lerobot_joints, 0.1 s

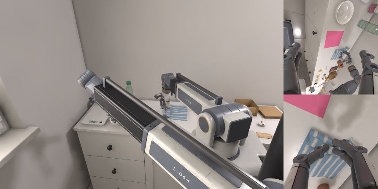R joints 63 88 58 -1 -77 -4, 286 -641 856, 7 -18 -98, 51 -84 19, 5, tips 0 -12 145, 12 10 146, -12 10 146. L joints -35 102 232 33 -92 139, 521 -327 1039, -21 -52 -83, 23 -85 47, 126, tips 0 75 145, 12 -74 147, -12 -74 147. Torso joints 601. Camera 242 363 1478, 18 -87 -46, -98 -18 -5
{"right_j1.pos": 62.9, "right_j2.pos": 88.3, "right_j3.pos": 58.1, "right_j4.pos": -1.1, "right_j5.pos": -76.9, "right_j6.pos": -4.2, "right_grip.pos": 4, "right_thumb_x.pos": 0.0, "right_thumb_y.pos": -11.9, "right_thumb_z.pos": 145.1, "right_index_x.pos": 11.5, "right_index_y.pos": 10.3, "right_index_z.pos": 146.2, "right_middle_x.pos": -11.5, "right_middle_y.pos": 10.5, "right_middle_z.pos": 146.2, "left_j1.pos": -35.4, "left_j2.pos": 101.6, "left_j3.pos": 231.6, "left_j4.pos": 32.8, "left_j5.pos": -92.2, "left_j6.pos": 139.5, "left_grip.pos": 100, "left_thumb_x.pos": 0.0, "left_thumb_y.pos": 75.1, "left_thumb_z.pos": 145.5, "left_index_x.pos": 11.5, "left_index_y.pos": -74.1, "left_index_z.pos": 146.5, "left_middle_x.pos": -11.5, "left_middle_y.pos": -74.1, "left_middle_z.pos": 146.5, "t1.pos": 601.4}

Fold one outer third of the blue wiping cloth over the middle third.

{"right_j1.pos": 62.7, "right_j2.pos": 87.0, "right_j3.pos": 53.7, "right_j4.pos": -1.2, "right_j5.pos": -73.5, "right_j6.pos": 4.3, "right_grip.pos": 5, "right_thumb_x.pos": 0.0, "right_thumb_y.pos": -12.2, "right_thumb_z.pos": 145.2, "right_index_x.pos": 11.5, "right_index_y.pos": 10.5, "right_index_z.pos": 146.3, "right_middle_x.pos": -11.5, "right_middle_y.pos": 10.8, "right_middle_z.pos": 146.4, "left_j1.pos": -35.4, "left_j2.pos": 101.6, "left_j3.pos": 231.6, "left_j4.pos": 32.8, "left_j5.pos": -92.2, "left_j6.pos": 139.5, "left_grip.pos": 100, "left_thumb_x.pos": 0.0, "left_thumb_y.pos": 75.2, "left_thumb_z.pos": 145.4, "left_index_x.pos": 11.5, "left_index_y.pos": -74.1, "left_index_z.pos": 146.5, "left_middle_x.pos": -11.5, "left_middle_y.pos": -74.1, "left_middle_z.pos": 146.5, "t1.pos": 601.4}
